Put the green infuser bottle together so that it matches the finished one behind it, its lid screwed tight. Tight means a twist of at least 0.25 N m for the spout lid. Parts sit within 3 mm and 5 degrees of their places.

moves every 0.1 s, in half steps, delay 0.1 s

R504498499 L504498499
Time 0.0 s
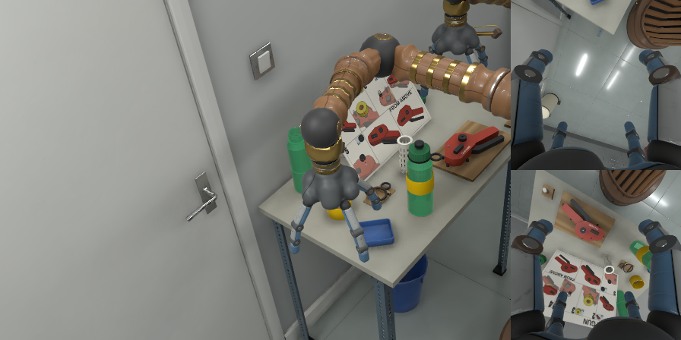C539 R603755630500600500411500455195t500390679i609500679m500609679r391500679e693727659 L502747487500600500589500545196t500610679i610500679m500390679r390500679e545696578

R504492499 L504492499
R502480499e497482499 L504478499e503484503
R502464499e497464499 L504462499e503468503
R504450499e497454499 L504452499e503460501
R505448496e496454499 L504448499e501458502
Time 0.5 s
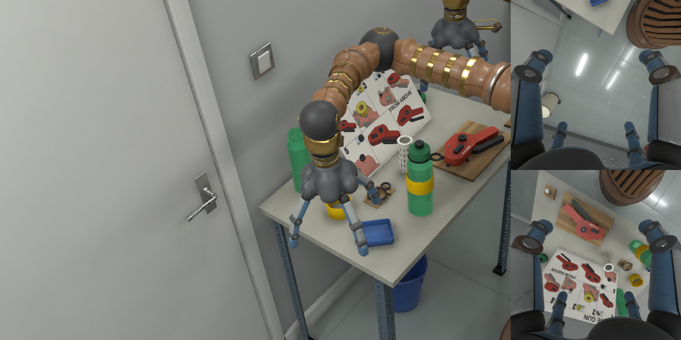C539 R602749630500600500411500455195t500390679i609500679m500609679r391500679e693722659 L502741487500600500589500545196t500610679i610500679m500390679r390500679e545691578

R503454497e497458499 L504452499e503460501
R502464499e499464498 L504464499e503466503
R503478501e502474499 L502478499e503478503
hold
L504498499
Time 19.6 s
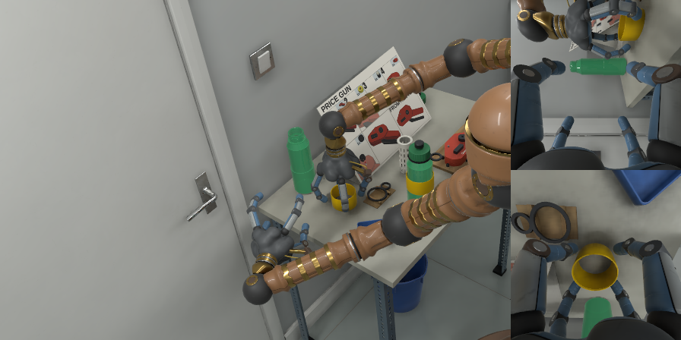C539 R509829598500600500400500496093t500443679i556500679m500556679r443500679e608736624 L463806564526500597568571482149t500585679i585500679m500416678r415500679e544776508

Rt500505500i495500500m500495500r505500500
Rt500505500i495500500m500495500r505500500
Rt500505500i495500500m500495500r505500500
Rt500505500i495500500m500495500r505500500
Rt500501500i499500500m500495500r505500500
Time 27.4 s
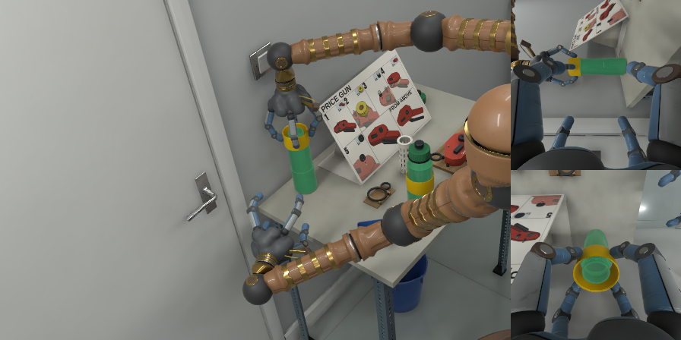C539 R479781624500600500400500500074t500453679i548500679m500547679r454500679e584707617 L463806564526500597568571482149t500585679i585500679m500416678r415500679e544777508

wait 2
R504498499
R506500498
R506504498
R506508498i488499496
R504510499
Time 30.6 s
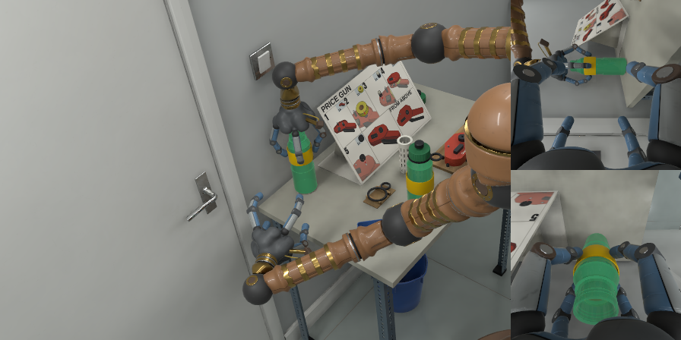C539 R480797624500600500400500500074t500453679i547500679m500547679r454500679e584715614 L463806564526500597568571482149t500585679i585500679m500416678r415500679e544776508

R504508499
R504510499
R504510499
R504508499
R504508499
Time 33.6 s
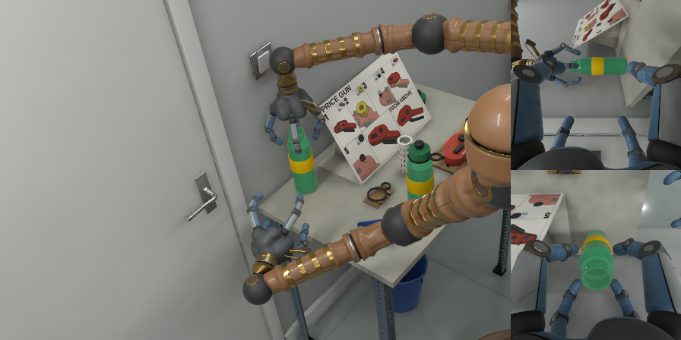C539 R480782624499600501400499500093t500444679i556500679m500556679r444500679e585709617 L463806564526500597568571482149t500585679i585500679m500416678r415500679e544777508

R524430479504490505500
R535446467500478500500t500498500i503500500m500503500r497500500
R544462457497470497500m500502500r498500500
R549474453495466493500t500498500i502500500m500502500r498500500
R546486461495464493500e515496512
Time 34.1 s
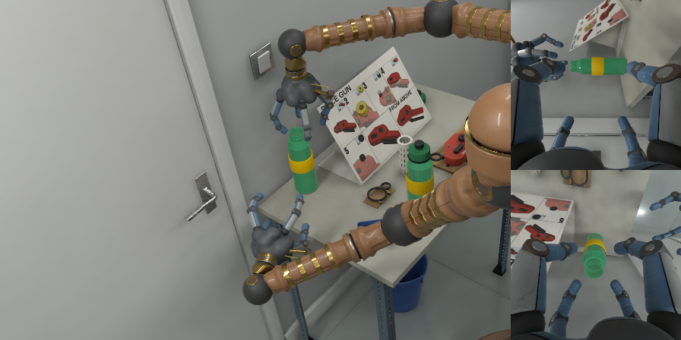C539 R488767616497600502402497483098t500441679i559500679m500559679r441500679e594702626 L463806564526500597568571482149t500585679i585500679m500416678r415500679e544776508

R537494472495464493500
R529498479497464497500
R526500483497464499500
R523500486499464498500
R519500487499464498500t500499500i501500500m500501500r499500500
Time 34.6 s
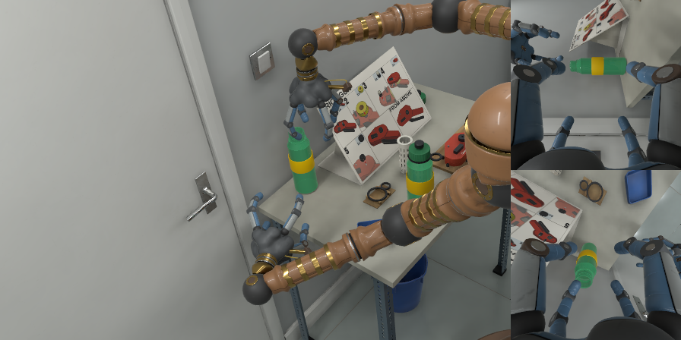C539 R497766609499600500413499450099t500440679i559500679m500559679r441500679e599702630 L463806564526500597568571482149t500585679i585500679m500416678r415500679e544776508

R519500489499464498500e503496503
R518500492500464500500
R516500490500464500500
R516502490500464500500i501500500m500501500r499500500
R516502490500464500500
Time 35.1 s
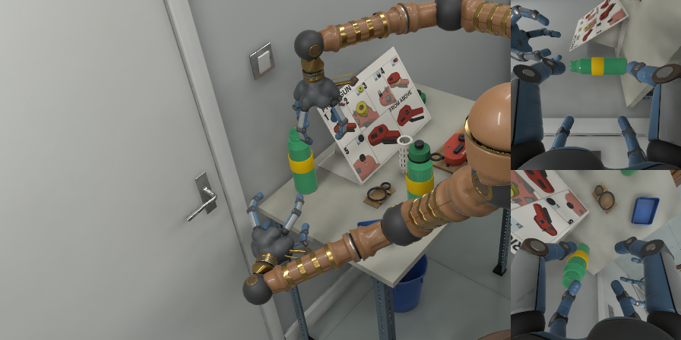C539 R501766607500600500436500423101t500439679i560500679m500560679r440500679e602702632 L463806564526500597568571482149t500585679i585500679m500416678r415500679e544776508

R516500492500466500500
R516500492500466500500e503496503
R516502490500464500500
R514502491499464498500
R514502493499464498500t500499500i501500500m500501500r499500500
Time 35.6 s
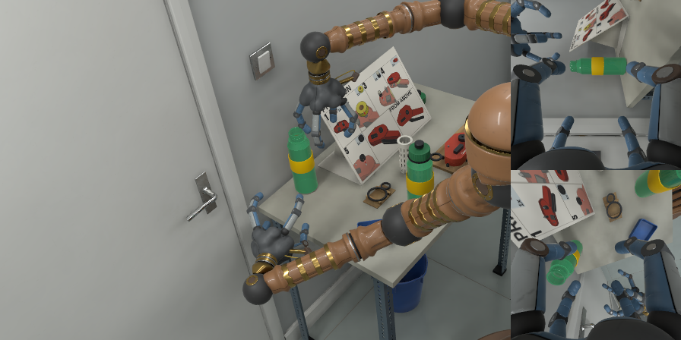C539 R505767604500600500466500406102t500439679i561500679m500561679r439500679e605702634 L463806564526500597568571482149t500585679i585500679m500416678r415500679e544776508

R515502495500464500500
R518502496500464500500e508500506
R520502495500466500500
R521500495500466500500t500499500i501500500
R521500493500464500500
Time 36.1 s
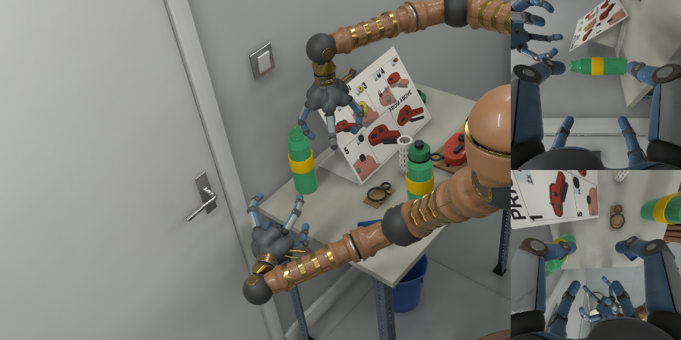C539 R509768603500600500499500400103t500439679i561500679m500561679r439500679e608702635 L463806564526500597568571482149t500585679i585500679m500416678r415500679e544777508

R520504495500464500500e508498504
R520506497500464500500
R520506497500464500500m500501500r499500500
R520508497498466501500
R521508499500466500500
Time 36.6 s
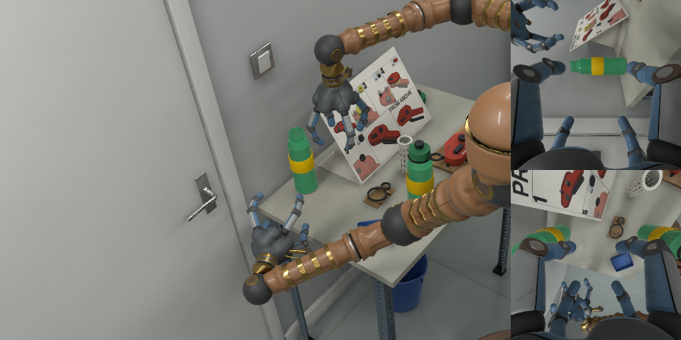C539 R514770602500600500534500406104t500438679i562500679m500562679r438500679e612702637 L463806564526500597568571482149t500585679i585500679m500416678r415500679e544776508

R523510500499464498500
R523512498499464498500e510502505
R523514498500464500500 L504498505
R523512498500464500500t500499500i501500500m500501500r499500500 L507500513e504508492
R525512500500466500500 L510500522e508514487
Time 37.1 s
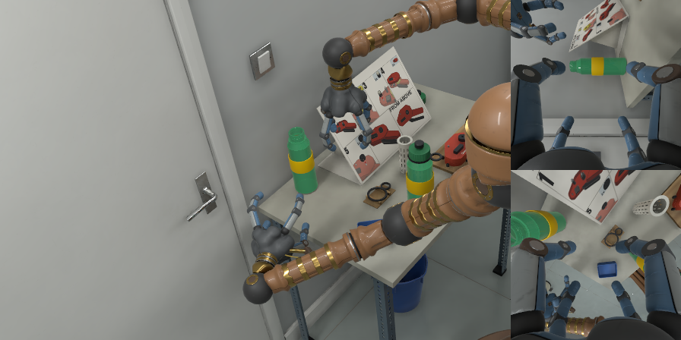C539 R519774602500600500564500423104t500438679i562500679m500562679r438500679e617703640 L463806565526500597568571482149t500585679i585500679m500416678r415500679e544776508

R526514502500466500500 L512500528e512514485
R526518502500464500500i501500500 L514498535e512514487
R524518502500464500500t500499500i501500500m500501500r499500500 L516498541e515514488
R526520502500464500500 L515500543e511512488
R530524500500466500500 L513500542e505506490
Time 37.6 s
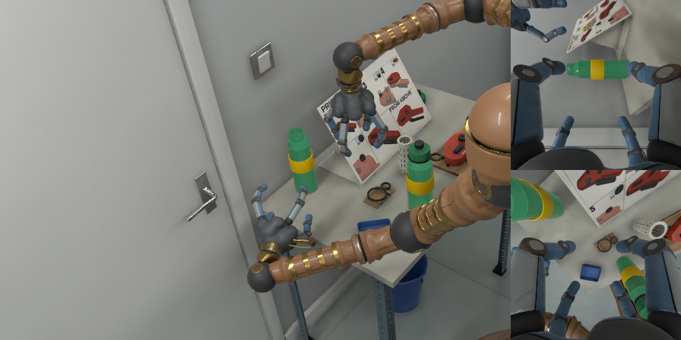C539 R526779603500600500587500450106t500437679i563500679m500563679r437500679e622705642 L466806574527500596568571481149t500585679i585500679m500416678r415500679e549780505

R534528501500466500500 L513500542
R539534503500464500500 L513500544
R544544504500464500500 L516500545
R544554504500466500500 L518500545
R535564498500466500500e522524503 L517500543
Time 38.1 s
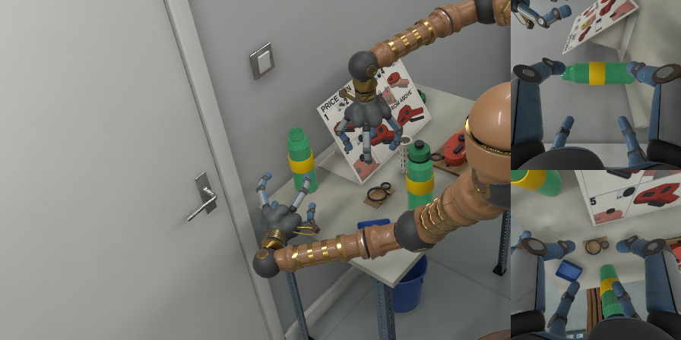C539 R536789604500600500598500482107t500437679i563500679m500563679r437500679e631709644 L470807587526500596568571482149t500585679i585500679m500416678r415500679e551781505

R523570494500470500500 L514502542
R514578493500482500500 L513502542500500500500
R511582494500494500500 L511500543
R509572495 L511500537
R509558495 L511500530
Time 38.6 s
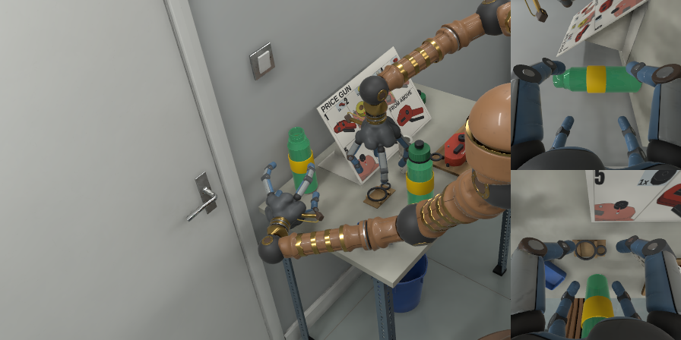C539 R541810603501600500600499501107t500437679i563500679m500563679r437500679e635718643 L473808599527500596568571481149t500585679i585500679m500416678r415500679e553779509

R507542495 L509500520
R505528496e496512495 L504500511
R502514495 L501498504
hold
hold
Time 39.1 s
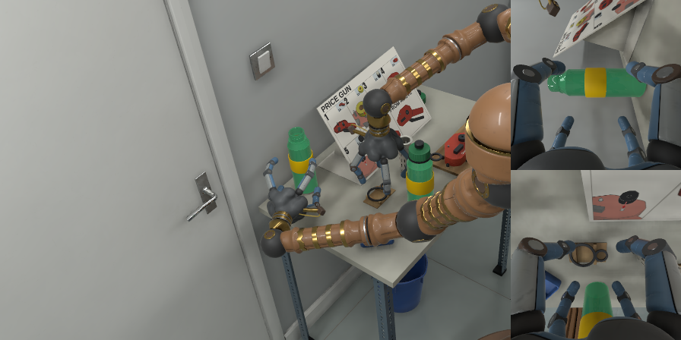C539 R542819603500600500600500500107t500437679i563500679m500563679r437500679e636723642 L475808604526500596568571481149t500585679i585500679m500416678r415500679e553778511

hold
hold
R499498498
R497498497
hold
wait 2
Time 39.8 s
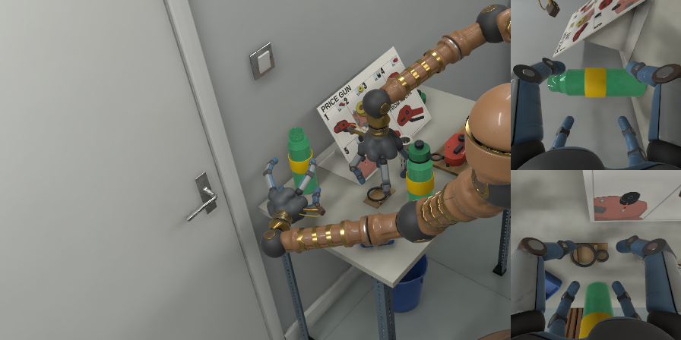C539 R542819603500600500600500500107t500437679i563500679m500563679r437500679e635724642 L475808604526500596568571481149t500585679i585500679m500416678r415500679e553778511

L503500503
L505500509t500499500i499500500m500500501r501500500
L507498519
L508498529t500498500i497500500m500502500r503500500
L510498535t500496500i495500500m500506500r505500500
L511498537t500498500i498500500m500501500r502500500
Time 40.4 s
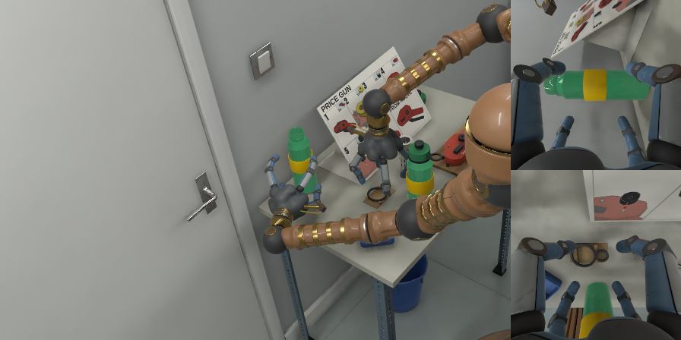C539 R542819603500600500600500500107t500437679i563500679m500563679r437500679e635724642 L476808609526500596568571481148t500584679i584500679m500416679r416500679e553777512

L511498537i496500500m500503500r503500500e489480517
L513498536t500495500i491500500m500508500r509500500
L511498532t500502500i499500500m500500499r501500500
L510498528t500496500i494500500m500506500r506500500
L509498520t500501500i504500500m500496500r496500500
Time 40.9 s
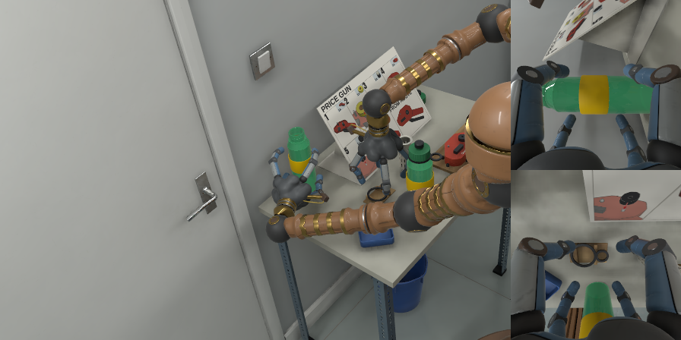C539 R542819603500600500600500500107t500437679i563500679m500563679r437500679e635723642 L479809619527500596568571481136t500579679i576500679m500423679r424500679e552774516

L508500512
hold
hold
Lt500497500i497500500m500503500r503500500
L501498497t500494500i495500500m500505500r505500500
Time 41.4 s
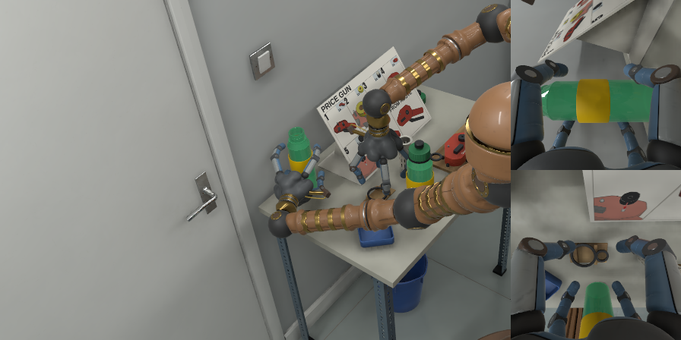C539 R542819603500600500600500500107t500437679i563500679m500563679r437500679e635723642 L480809623526500596568571481141t500580679i579500679m500420679r420500679e553773517

Lt500495500i495500500
Lt500497500i495500500m500505500r505500500
Lt500496500i495500500m500505500r505500500
Li495500500m500505500r505500500
Lt500496500i495500500m500505500r505500500
Lt500496500i495500500m500505500r505500500
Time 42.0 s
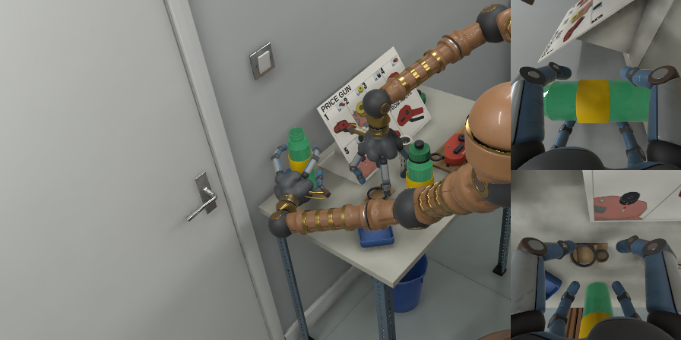C539 R542819603500600500600500500107t500437679i563500679m500563679r437500679e635723642 L480809623526500596568571481124t500572679i571500679m500428679r429500679e553773517

Lt500495500i495500500m500505500r505500500
Lt500495500i495500500m500505500r505500500
Lt500495500i495500500m500505500r505500500
Lt500499500i495500500m500505500r500500499
Li495500500m500505500r499500500
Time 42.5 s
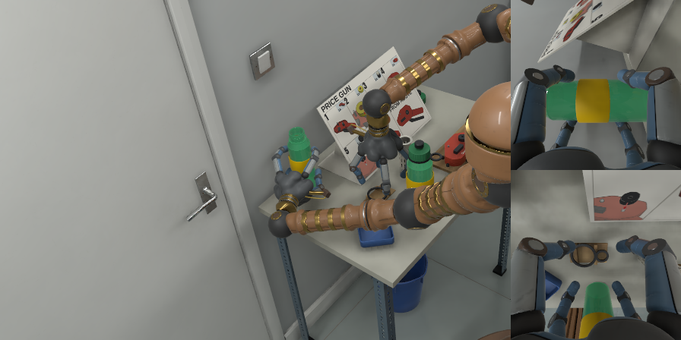C539 R542819603500600500600500500107t500437679i563500679m500563679r437500679e635723642 L480809623526500596568571481111t500566679i564500679m500435679r433500679e553773517

Lt500501500i495500500m500505500
Lt500494499i495500499m500506499r508500499
Lt500489498i487500498m500513498r515500498
L501498497t500485497i481500496m501519496r521500497
Li482499496r518501497
L504494492r517502497
L506490487i485497497r516503497
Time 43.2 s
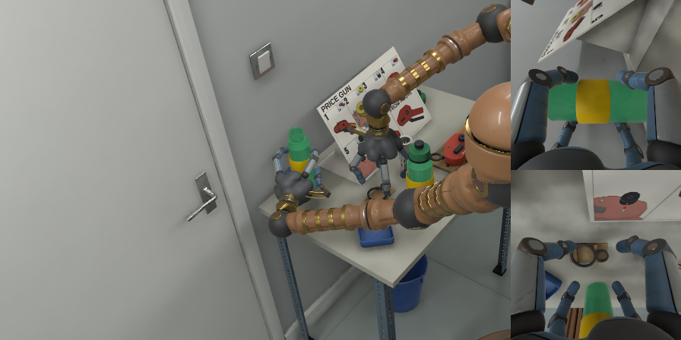C539 R542819603500600500600500500107t500437679i563500679m500563679r437500679e635723642 L480809623526500596568571481104t500563678i558502678m498440679r436498678e553773517

L510490480i486496497m503517496r517504497
L513490470
L517490462
L519492457
L520494455i486494497m504516497r517505497
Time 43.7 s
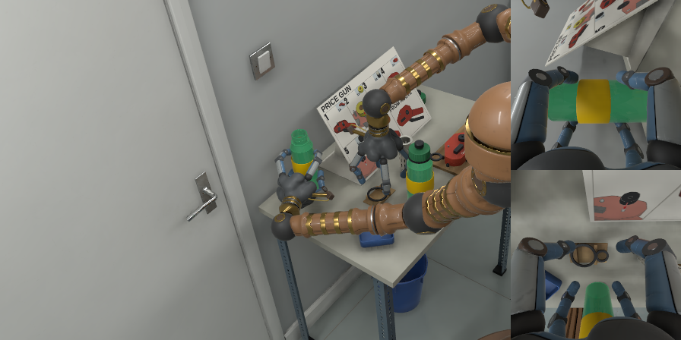C539 R542819603500600500600500500107t500437679i563500679m500563679r437500679e635723642 L483807617526501597568571481104t500563678i558502678m498440678r436498678e559777514

L518498454e519514487
L516498456
L519500457
L517500458
L517498458
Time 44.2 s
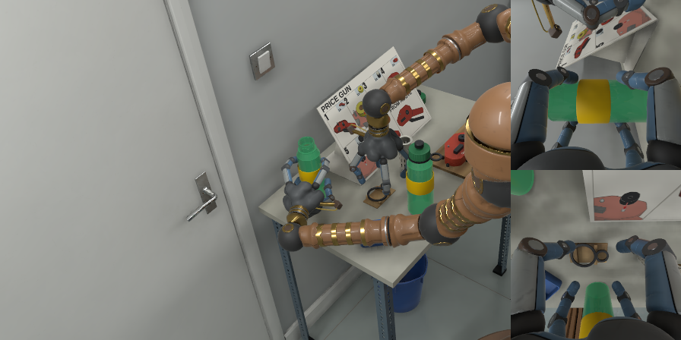C539 R542819603500600500600500500107t500437679i563500679m500563679r437500679e635723642 L488807605526501597568571481104t500563678i558502678m498440678r436498678e567783508

L519496457i486493497m505516497r517506497
L519498457
L517502462
L514506468
L510506475
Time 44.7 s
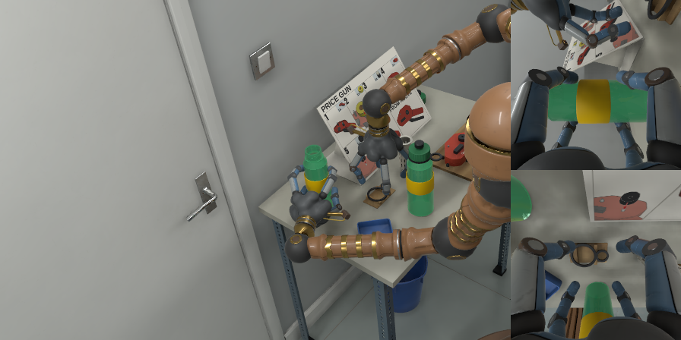C539 R542819603500600500600500500107t500437679i563500679m500563679r437500679e635723642 L492807594526500597568571481104t500563678i558502678m498440678r436498678e574788501

L505504483i486492497m506516496r517507497
L504502492
hold
hold
hold
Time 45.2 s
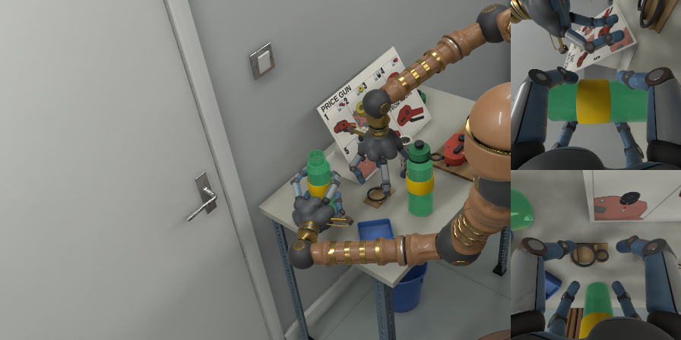C539 R542819603500600500600500500107t500437679i563500679m500563679r437500679e635723642 L494808591526500596568571482104t500563678i558501678m498440678r436499678e575790498

R500504500 Li486491497m507516497r517508497
R499510503
R497518503
R498522505
R501528502
R501534497t500501500i499500500m500499500r501500500 Li486490496m508517496r517509496
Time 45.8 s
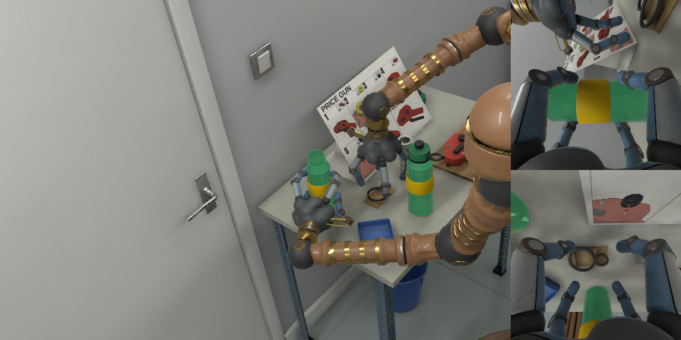C539 R541823604501600500600499500107t500437679i563500679m500563679r437500679e635725641 L493808591526500596568571481104t500563678i558501678m498440678r436499678e575790498

R501532496i499500500
R501524496i499500500
R499516498i501500500
R500512500i501500500
hold
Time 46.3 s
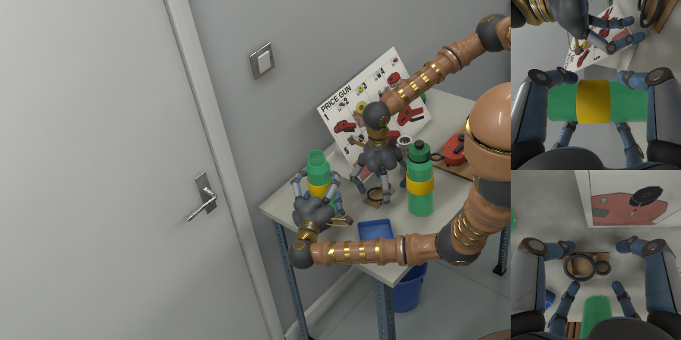C539 R541831604500600500600500500106t500437679i563500679m500563679r437500679e634730639 L494808591526500596568571481104t500563678i558501678m498440678r436499678e575790498

Li485489497m509517496r517509497
hold
hold
R502498495
R506498492i499500500 Lm510516496r516510497
Rt500504499i495500499m500495499r505500499
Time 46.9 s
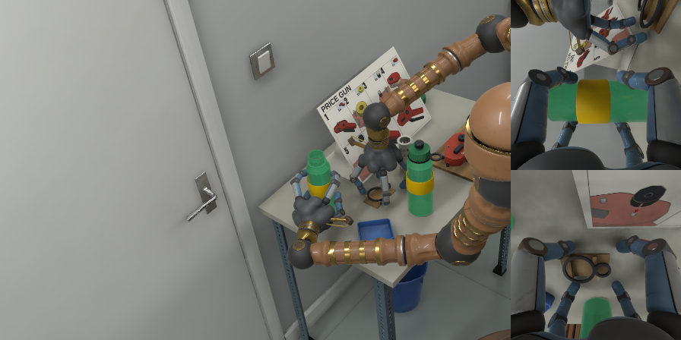C539 R541832604500600500600500500106t500437679i563500679m500563679r437500679e634730639 L494808591526500596568571481104t500563678i558501678m498440678r436499678e575790498

Rt500501500i499500500m500499500r501500500
hold
Rt500504501i496500501m500496501r504500501
hold
Rt500505500i495500500m500495500r505500500
Rt500506500i494500500m500495500r505500500
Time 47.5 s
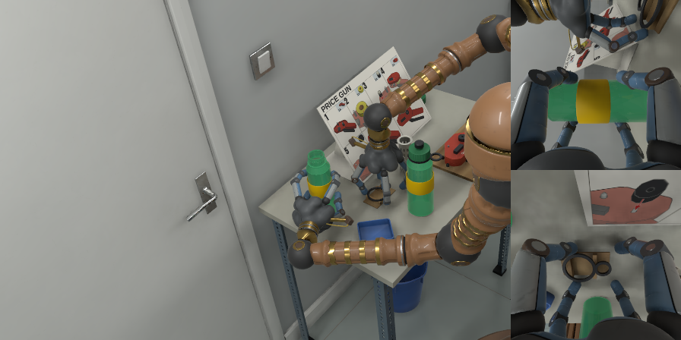C539 R542832603500600500600500500096t500442679i559500679m500558679r442500679e635730639 L493808591526500596568571481104t500563678i558501678m498440678r436499678e575790498

Rt500506500i494500500m500495500r506500500
Rt500505500i494500500m500495500
Rt500499500i494500500m500495500r500499500
Ri494500500m500495500
Ri494500500m500495500
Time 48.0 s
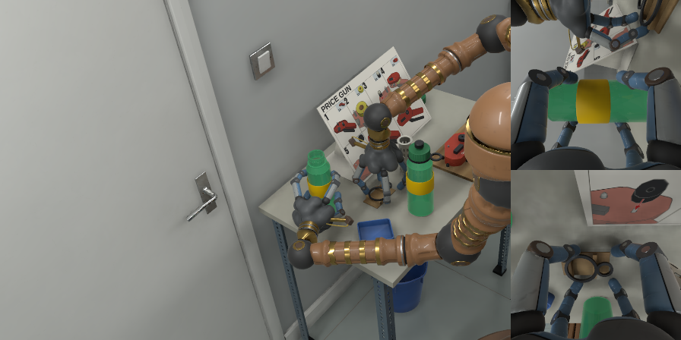C539 R542832603500600500600500500084t500447679i550500679m500551679r446501679e635730639 L494808591526500596568571481104t500563678i558501678m498440678r436499678e575790498

Ri494500500m500495500
Ri494500500m500495500
Ri494500500m500495500
Ri494500500m500495500 Lm511516496r516511497
Ri494500500m500495500
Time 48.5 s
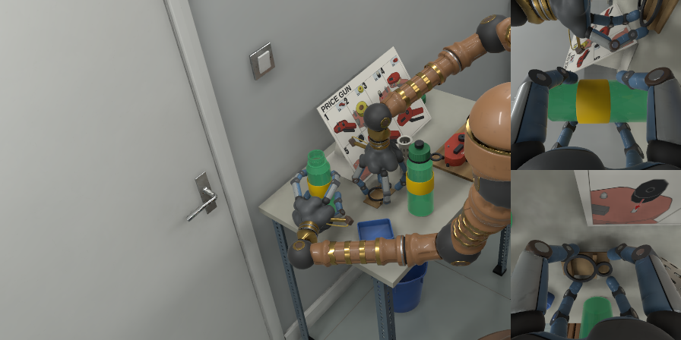C539 R542832603500600500600500500079t500445679i542500679m500544679r445500679e635730639 L494808591526500596568571481104t500563678i558501678m498440678r436499678e575790498

Ri494500500m500495500
Ri494500500m500495500
Ri494500500m500495500
Ri494500500m500495500
Ri494500500m500495500
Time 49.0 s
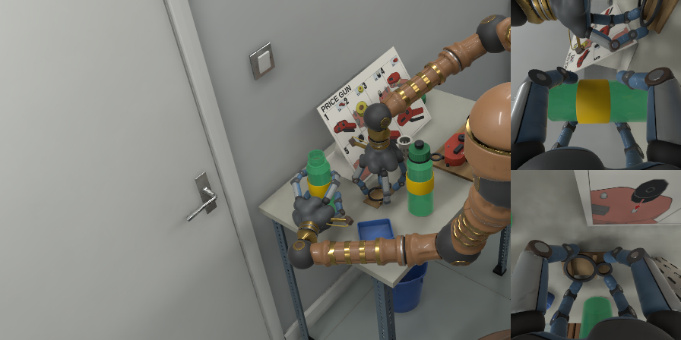C539 R542832603500600500600500500072t500445679i533500679m500537679r445500679e635730639 L494808591526500596568571481104t500563678i558501678m499440678r436499678e575790498

Ri498500500m500495500
Rm500498500
Rt500505499i494500497m500495498r506500499
Rt500506498i491500496m500494497r508500498
hold
Ri493501497
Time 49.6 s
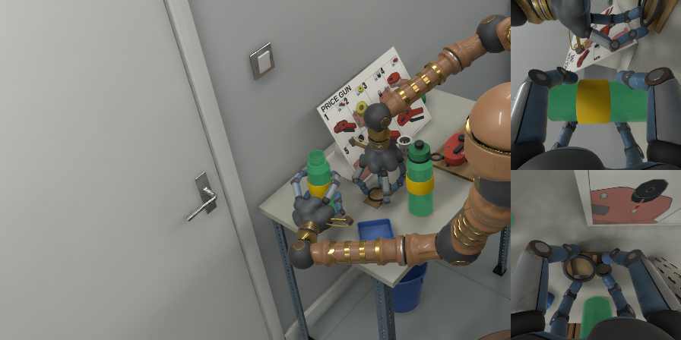C539 R542832603500600500600500500066t500447679i530499679m499532679r445500679e635730639 L494808591526500596568571481104t500563678i558501678m499440678r436499678e575790498

Rt500504499
hold
R501496497
R501490497
R499484498
R499480498
R501478497
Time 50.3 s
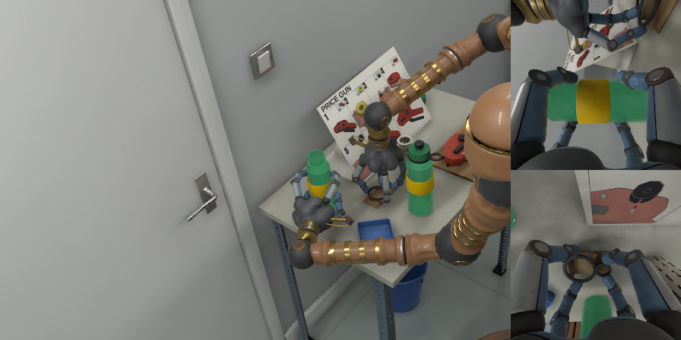C539 R542830603500600500600500500066t500447679i529500679m499532679r445500679e635729639 L494808591526500596568571481104t500563678i558501678m499440678r436499678e575790498

R501478497
R501478497
R501482497m502494497
R501490496
R499494496
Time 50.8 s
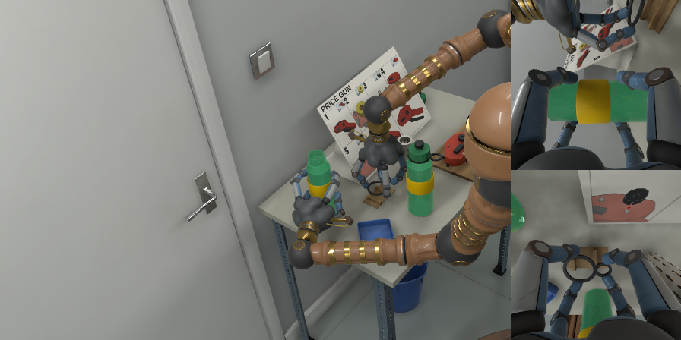C539 R542825603500600500600500500066t500447679i529500679m499532679r445500679e635727640 L494808591526500596568571481104t500563678i558501678m499440678r436499678e575790498

hold
hold
hold
R501490497
R501480497
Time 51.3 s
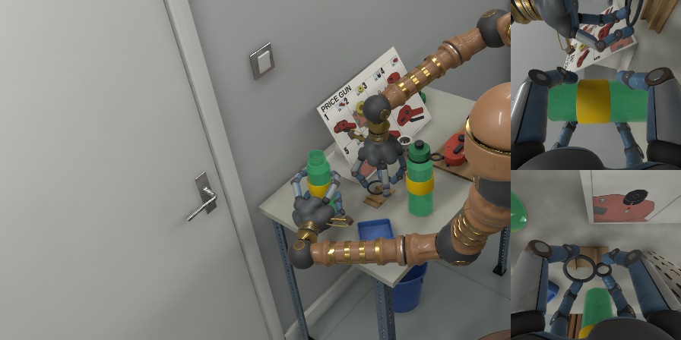C539 R542824603500600500600500500066t500447679i529500679m500532678r445500679e635727640 L494808591526500596568571481104t500563678i558501678m499440678r436499678e575790498

R500468500i494502497m501495498r507498498
R498460501
R496450501e496472508
R496444499
R494438500
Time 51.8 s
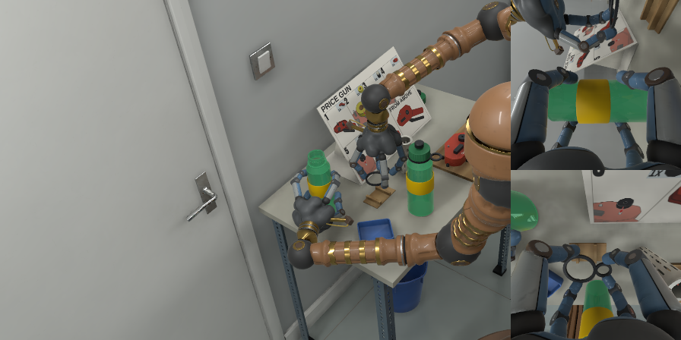C539 R541814604500600500600500500066t500447679i529500679m500532678r445500679e635722642 L494808591526500596568571481104t500563678i558501678m499440678r436499678e575789498

R492438503500502500500
R492438501500504500500
R492440501500508500500e489468506
R491442499500512500500 Le495496510
R489444500499512498500
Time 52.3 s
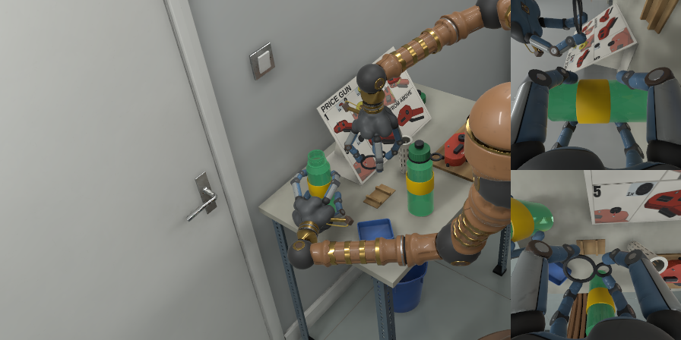C539 R539797605499600500600501495066t500447679i529500679m500532678r445500679e635713644 L494808591526500596568571481104t500563678i558501678m499440678r436499678e575790498

R485444499499514498500
R482446498500514500500
R480446496500514500500
R478448493500516500500
R478454491500520500500
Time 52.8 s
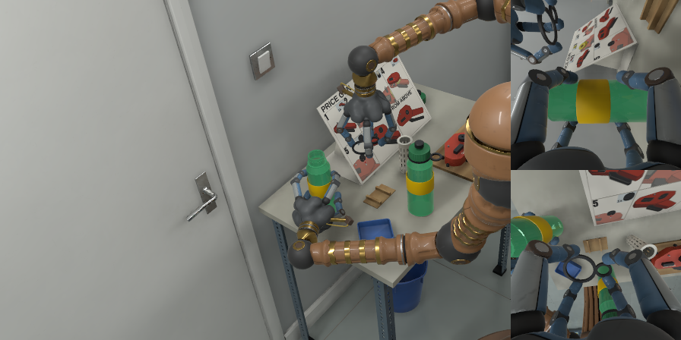C539 R534783605500600500598500482066t500447679i529500679m500532678r445500679e631706645 L494808591526500596568571481104t500563678i558501678m499440678r436499678e575789499

R476460487500522500500e470480492
R476470487500524500500
R478476486500526500500
R480482486500526500500
R479482488502524499500
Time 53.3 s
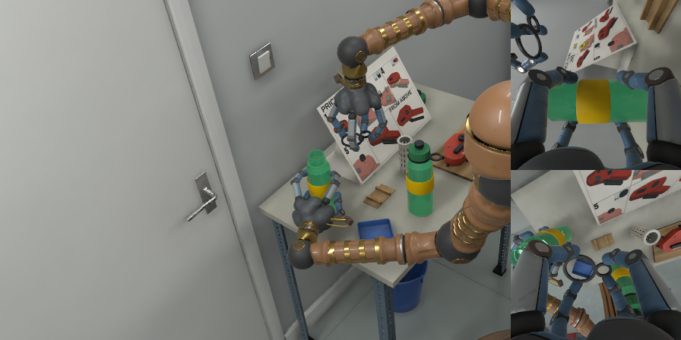C539 R528774602500600500592500460066t500447679i529500679m500532678r445500679e625702643 L493808591526500596568571481104t500563678i558501678m499440678r436499678e575788499

R478482486500524500500 L501498497
R478484484500524500500
R478488484500524500500e471492489
R474488486501524502500
R473488484503526501500
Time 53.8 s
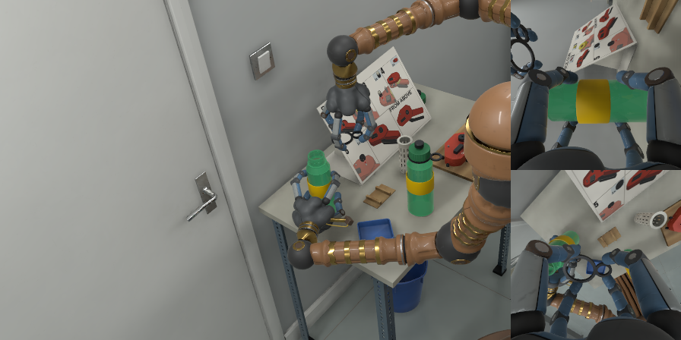C539 R521770599500600500580500440066t500447679i529500679m500532678r445500679e618701640 L493809591526500596568571481104t500563678i558501678m499440678r436499678e575789499

R472490480500526500500
R473494482500524500500
R473498482501524502500
R468498481501524502500
R462498482500524500500i494502498m502494498r507499499
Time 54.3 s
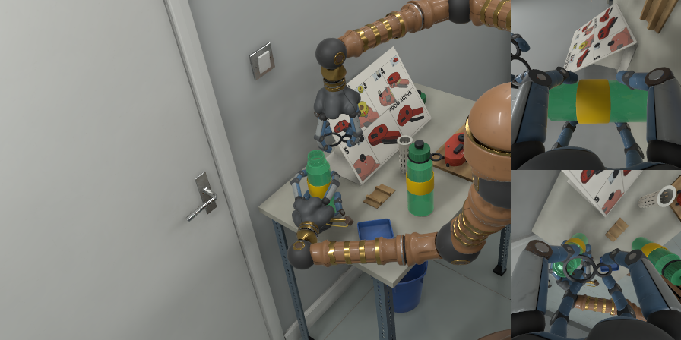C539 R513769595500600500563500422066t500447679i529500679m500532678r445500679e610700637 L493808591526500596568571481104t500563678i558501678m499440678r436499678e575789499

R455500480500522500500
R453506476501518502500e453498470
R465512478503514501500
R478516486501512502500
R493518492
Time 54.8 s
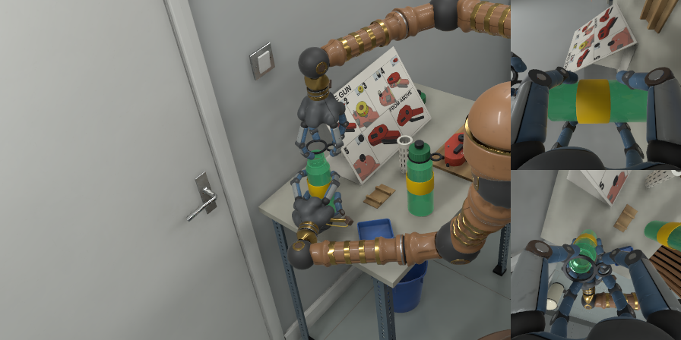C539 R502771590500600500548500412066t500447679i530500679m500532679r446500679e599700630 L493808591526500596568571482104t500563678i558501678m499440678r436499678e575789499

R503514497
R506508498
hold
hold
R501502497
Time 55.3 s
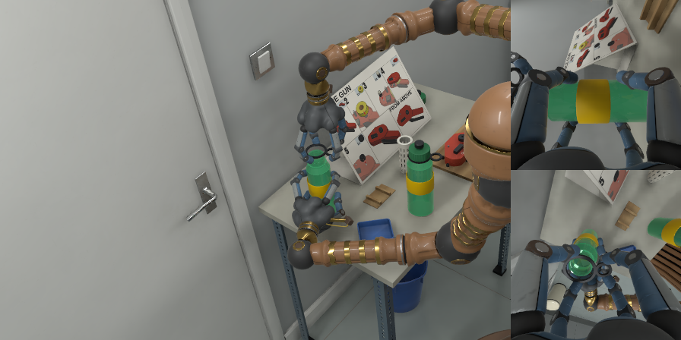C539 R501774589499600500546500411066t500447679i530500679m500532679r446500679e598703629 L493808591526500596568571481104t500563678i558501678m499440678r436499678e575789499

R501506497
R501508497
R503506497
R504504499
R502502499
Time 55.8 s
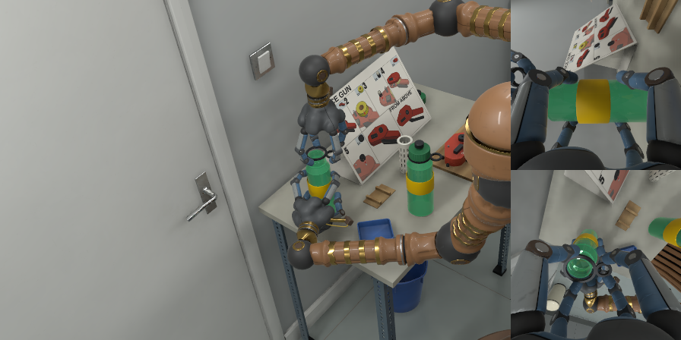C539 R501776589499600500546500411066t500447679i530500679m500532679r446500679e598704629 L493808591526500596568571481104t500563678i558501678m499440678r436499678e575789499

hold
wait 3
R500498500
R499500498
hold
R499502498
